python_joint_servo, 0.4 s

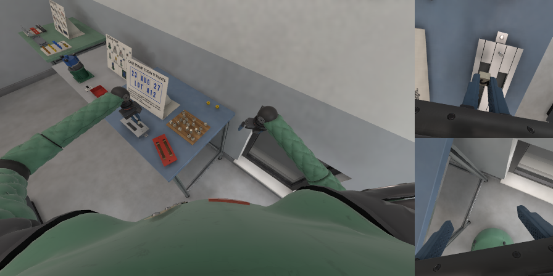R joints 0 39 -14 126 35 -92 44, 583 -309 107, 28 8 -96, -18 -97 -13, 110. L joints 41 52 -54 96 62 -86 79, 747 390 87, -1 0 -100, -69 72 0, 15. Torso joints 914. Base. Camera 130 -6 798, 52 -5 -85, -10 -99 0
right.servo_j([-0.005, 0.675, -0.252, 2.194, 0.604, -1.614, 0.766])
right.gripper.move(0.110)
left.servo_j([0.707, 0.914, -0.950, 1.679, 1.077, -1.508, 1.383])
left.gripper.move(0.015)
torso.move(0.914)
base.move(0.000, 0.000, 0.000)

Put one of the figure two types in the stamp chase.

left.servo_j([0.680, 0.897, -0.960, 1.652, 1.046, -1.469, 1.377])
left.gripper.move(0.009)
